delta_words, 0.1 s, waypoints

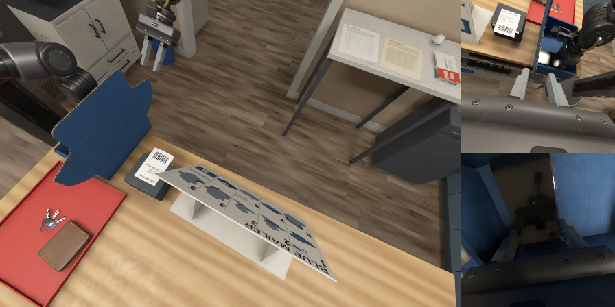R -403 644 406, 0 100 0, -43 0 -90, 73. L -218 436 501, -35 70 -61, -90 -9 42, 33. Base. Camera 677, 6 90 42, 100 -7 0

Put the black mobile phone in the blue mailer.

R down 8 away 1 tipaway 0 close 6 L left 1 tipaway 0 close 1 B500500500
